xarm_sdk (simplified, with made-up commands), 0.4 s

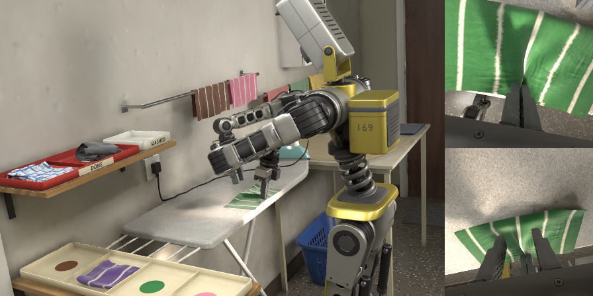R 462 -41 947, -21 -1 -98, 0 -100 1, 37. L 356 -38 895, 24 0 -97, 1 -100 0, 2. Base. Camera -519 1482 1513, 55 -80 -24, -84 -54 -10
right.set_servo_cartesian([462.0, -40.8, 946.6, 179.7, 12.0, 0.2])
right.set_gripper_position(286)
left.set_servo_cartesian([356.3, -37.5, 894.7, -180.0, -13.9, 0.5])
left.set_gripper_position(16)
base.move(0.0, 0.0, 0.0)

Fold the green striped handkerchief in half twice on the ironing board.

right.set_servo_cartesian([462.3, -41.2, 946.8, 179.7, 12.1, 0.2])
left.set_servo_cartesian([357.2, -38.0, 903.7, -180.0, -13.9, 0.5])
left.set_gripper_position(0)
base.move(-0.1, -0.1, 0.0)
